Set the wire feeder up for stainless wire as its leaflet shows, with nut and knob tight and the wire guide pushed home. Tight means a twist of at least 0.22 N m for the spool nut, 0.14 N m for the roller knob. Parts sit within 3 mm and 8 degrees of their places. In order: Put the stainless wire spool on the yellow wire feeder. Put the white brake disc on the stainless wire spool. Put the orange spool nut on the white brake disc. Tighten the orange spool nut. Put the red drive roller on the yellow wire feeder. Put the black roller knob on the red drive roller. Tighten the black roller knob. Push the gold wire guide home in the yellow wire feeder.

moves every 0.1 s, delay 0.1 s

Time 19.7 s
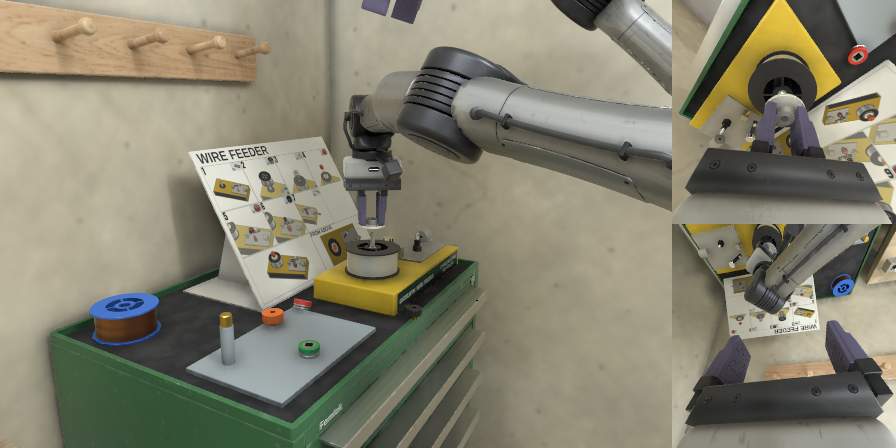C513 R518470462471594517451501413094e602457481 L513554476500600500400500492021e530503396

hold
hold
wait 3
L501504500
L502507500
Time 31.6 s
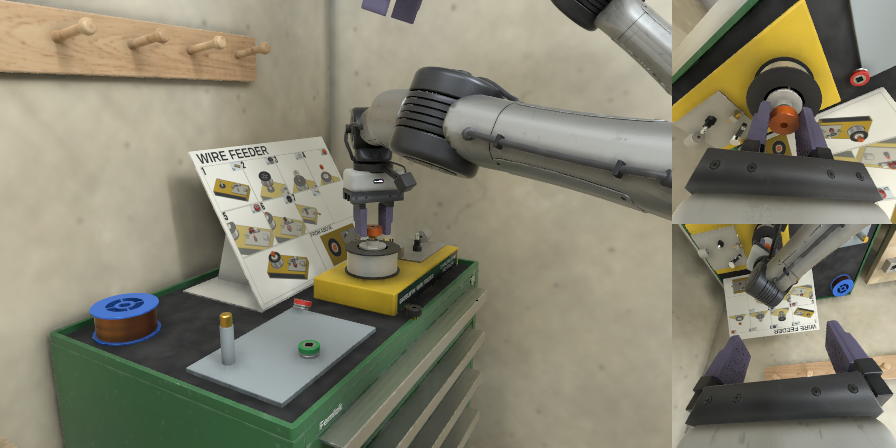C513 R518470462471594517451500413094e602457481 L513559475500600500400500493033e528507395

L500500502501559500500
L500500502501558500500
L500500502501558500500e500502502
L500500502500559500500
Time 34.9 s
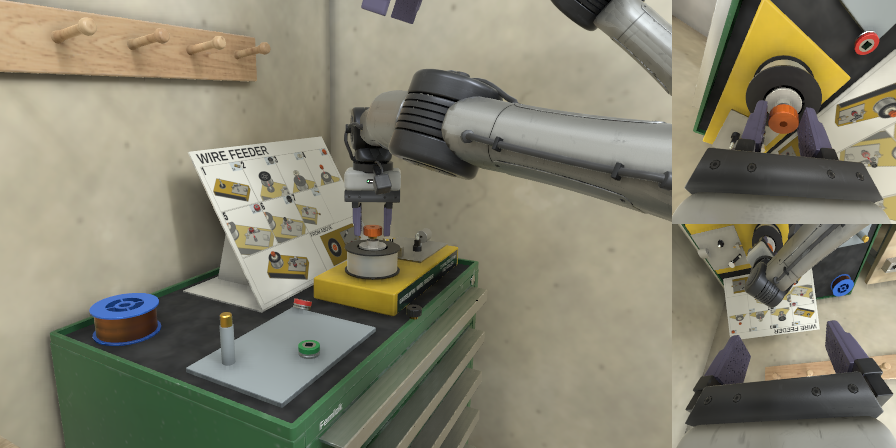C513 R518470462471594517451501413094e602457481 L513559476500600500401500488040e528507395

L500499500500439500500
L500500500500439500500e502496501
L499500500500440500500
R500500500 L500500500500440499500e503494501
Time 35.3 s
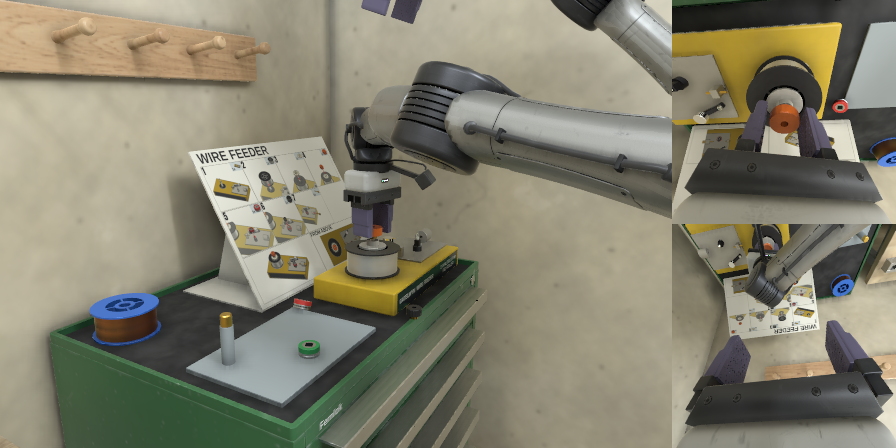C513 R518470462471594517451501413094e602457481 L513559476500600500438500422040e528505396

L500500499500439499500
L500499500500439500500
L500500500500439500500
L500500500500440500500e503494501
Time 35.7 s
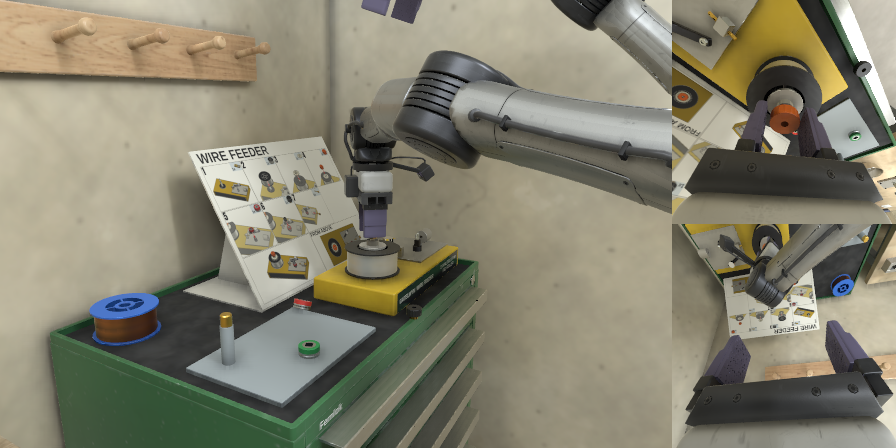C513 R518470462471594517451500413094e602457481 L513558476500600500532500405040e529504396

L500500500500440500500
L500500500500439500500
L500500500500443500500e504495502
L500500500500464500500
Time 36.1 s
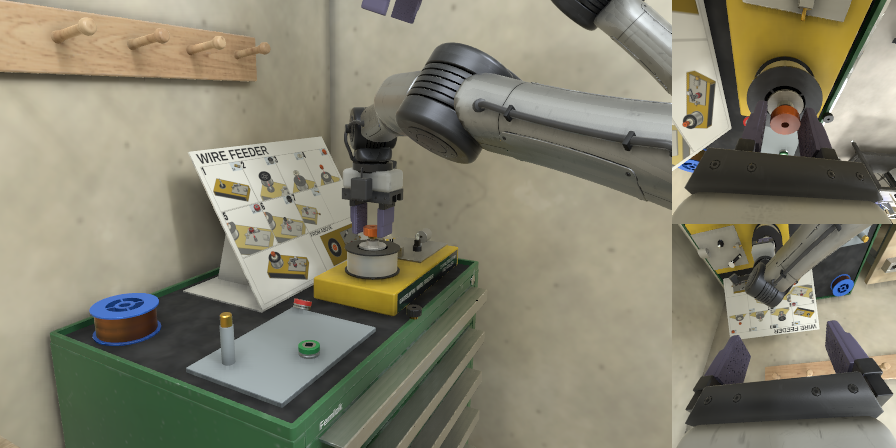C513 R518470462471594517451501413094e602457481 L513559476500600500589500455040e530502396

hold
L500500500500498500500
hold
hold
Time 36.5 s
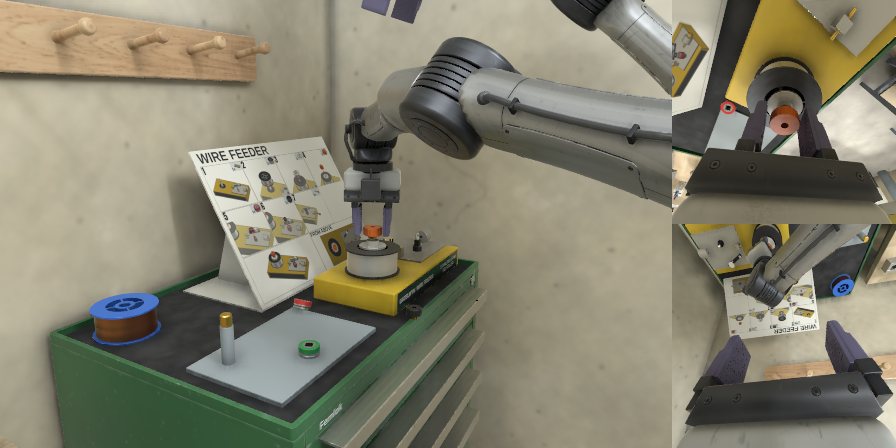C513 R518470462471594517451501413094e602457480 L513559476500600500599500486040e531501397

L500500500500501500483
L500500500500506500500
L500500500500526500500
L500500500500548500500
L500500500500558500500e498503499
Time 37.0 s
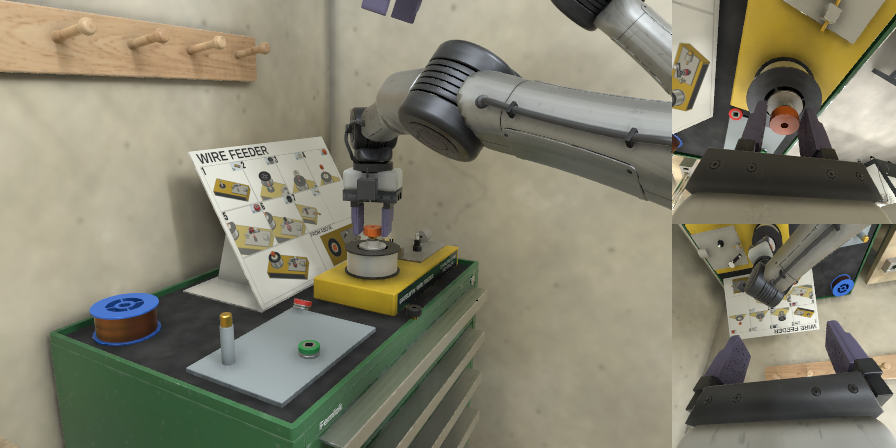C513 R518470462471594517451501413094e602457480 L513559476500600500587500451035e530502396

L499500500500560500500
L498500499500560500500
L498500500500561500500e498504497
L498500500500561501500
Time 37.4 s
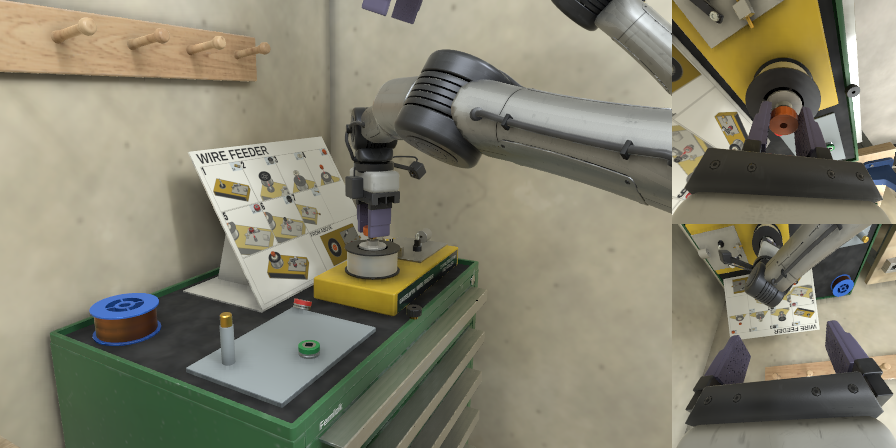C513 R518470462471594517451501413094e602457481 L514559476501600500529500404031e530503396

L498500501501560501500
L498500501500560500500e499505499
L498500501500561500500
L498500501501561500500
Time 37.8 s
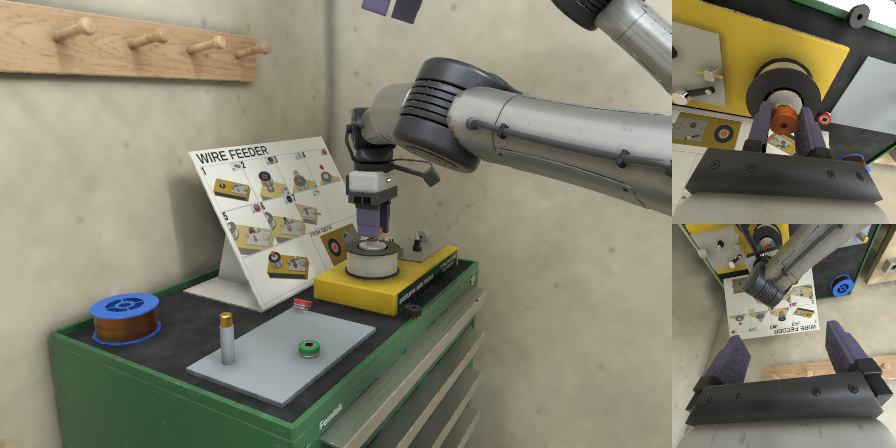C513 R518470462471594517451500413094e602457481 L514559475500600499435500424031e528506396

L498500502501561500500e499504500
L498500502501561500500
L499500502501561500500
L499500502501560500500e499502500
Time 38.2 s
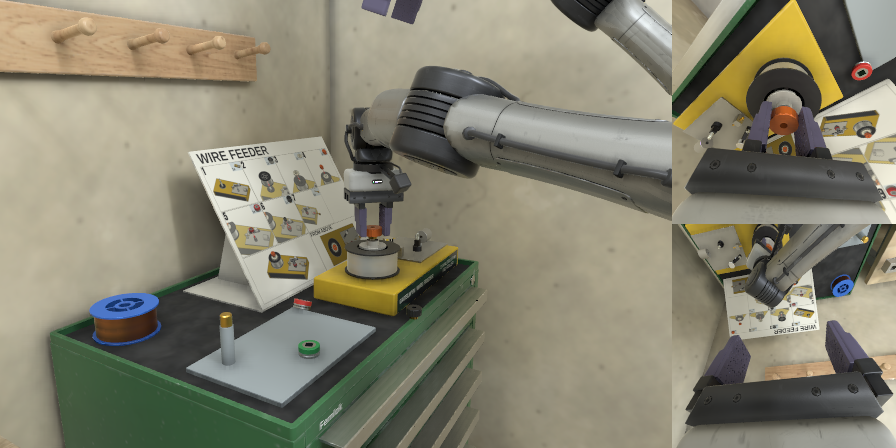C513 R518470462471594517451500413094e602457480 L513559475500600500400500492031e528507395

L499500502501560500500
L499500502501561500500
L500500502501561500500
L500500502500561500500e501502500
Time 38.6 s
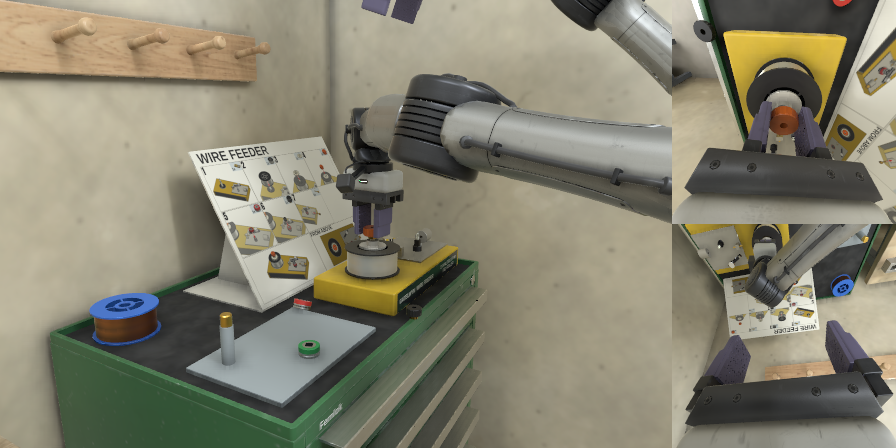C513 R518470462471594517451500413094e602457481 L513559475500600500430500572031e527508395

L500500502500561500500
L500500501500560500500
L500500501500560500500e500502501
L500500501500561499500
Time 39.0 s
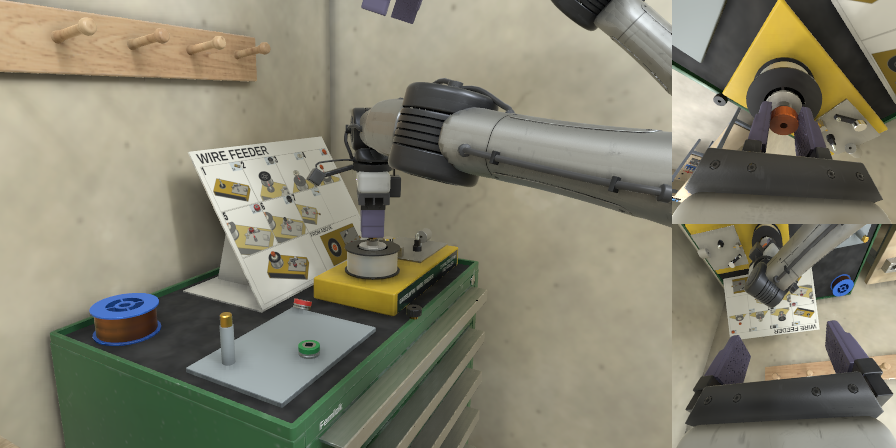C513 R518470462471594517451501413094e602457481 L513559476500600500511500599031e527510395

L500500501500561500500
L500500500500561500500e499502500
L500500500500557500500
L500500500500536500500
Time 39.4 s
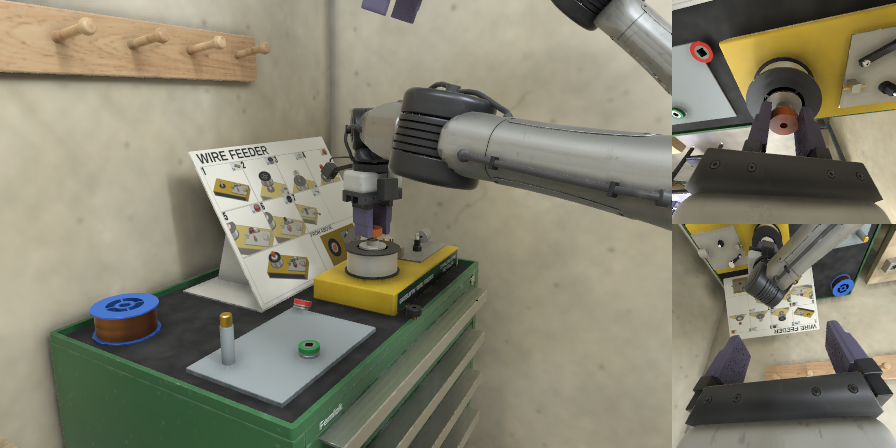C513 R518470462471594517451501413094e602457481 L513559476500600500589500546031e527511395

L500500500500513500500
hold
hold
L500500500500499500510
L499500500500494500509
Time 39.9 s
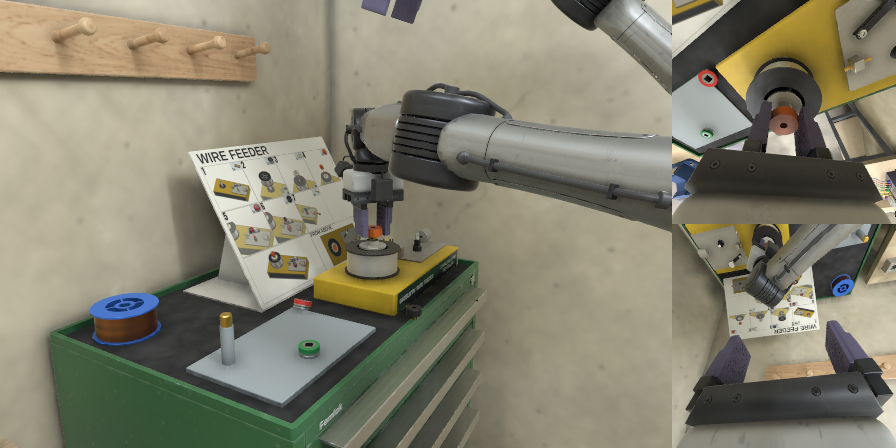C513 R518470462471594517451501413094e602457481 L513559476500600500593500535031e527511395

L499500500500474500500
L500500500500453500500e501496500
L501500500500442500500
L500500500500440500500
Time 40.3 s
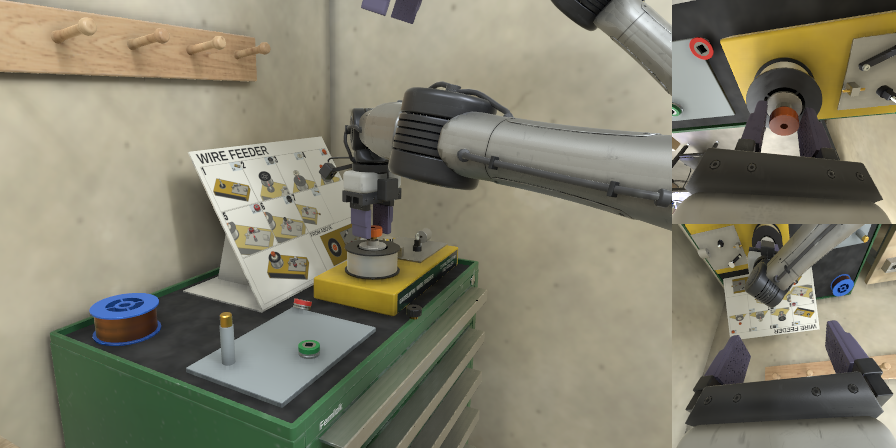C513 R518470462471594517451501413094e602457481 L513559476500600500559500581040e527511395

L500500500500439500500e501497500
L500500500500439500500
L500499500500439500500
L500500500500439500500e501497500
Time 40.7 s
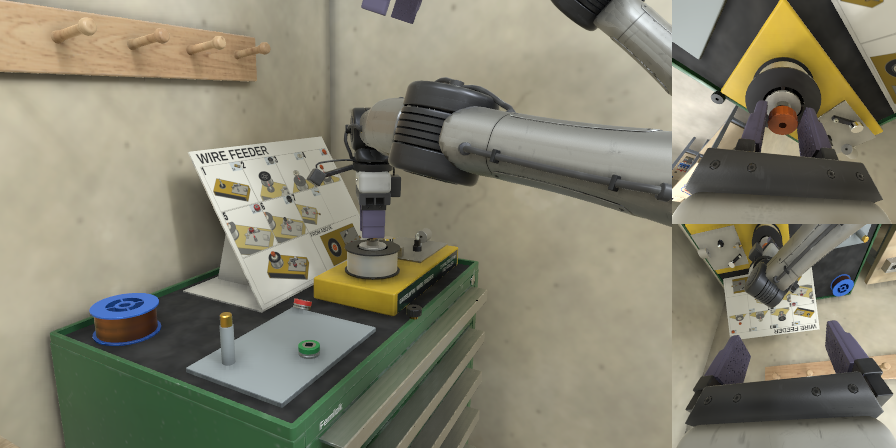C513 R518470462471594517451501413094e602457481 L513559476500600500474500597040e527510395

L500500500500440500500
L500500500500440500500e501496499
L500500500500439500500
L500500500500440500500e502495500
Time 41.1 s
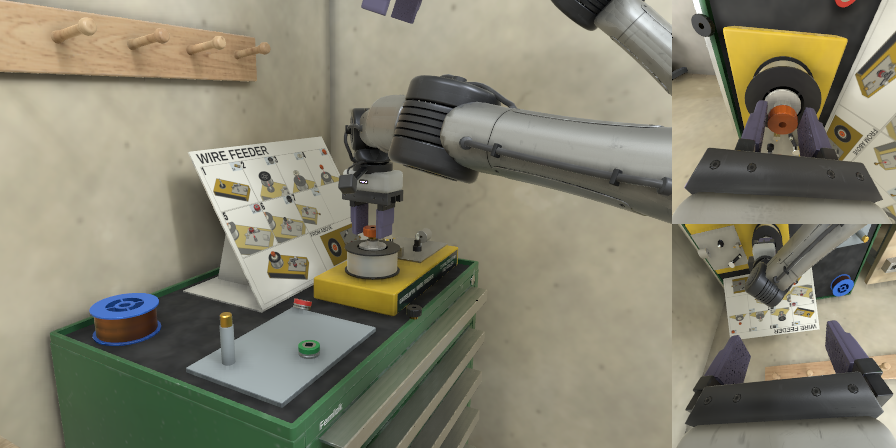C513 R518470462471594517451501413094e602457481 L513559476500600500414500551040e527509395

L501500500500440500500
L500500500500439500500
L500500500500439500500e502495499
L500500500500440500500
